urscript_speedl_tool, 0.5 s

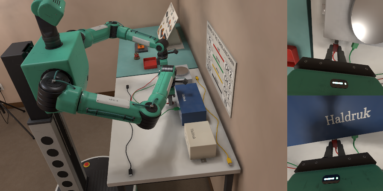R 48 940 1212, 0 100 0, 4 0 -100, 16. L 33 937 1539, 1 100 0, 4 0 -100, 16. Base. Camera 983, -7 58 81, 99 12 0

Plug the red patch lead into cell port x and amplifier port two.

speedl(in_tool([-0.002, 0.002, -0.002, 0.00, 0.00, 0.00]), a=5) # right
rq_move(254) # right
speedl(in_tool([-0.001, 0.004, -0.002, 0.00, 0.00, 0.00]), a=5) # left
rq_move(255) # left
set_base([0.000, 0.000, 0.000])
